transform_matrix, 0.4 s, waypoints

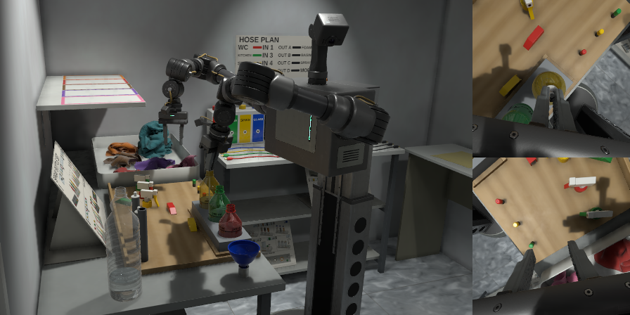R 372 -461 222, 6 9 -99, 84 -54 0, 50. L 373 -156 208, 9 -31 -95, -96 -27 0, 8. Base. Camera 1110 1188 695, -51 -81 -29, -85 53 2
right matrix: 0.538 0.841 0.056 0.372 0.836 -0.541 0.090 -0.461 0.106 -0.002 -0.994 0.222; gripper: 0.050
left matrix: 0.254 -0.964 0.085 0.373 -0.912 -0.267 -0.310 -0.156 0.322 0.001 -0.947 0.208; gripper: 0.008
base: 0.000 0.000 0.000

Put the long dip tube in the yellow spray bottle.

right matrix: 0.538 0.841 0.055 0.373 0.836 -0.541 0.090 -0.460 0.105 -0.003 -0.994 0.222
left matrix: 0.255 -0.964 0.078 0.372 -0.916 -0.267 -0.299 -0.155 0.309 0.005 -0.951 0.204; gripper: 0.005
base: 0.000 0.000 -0.001
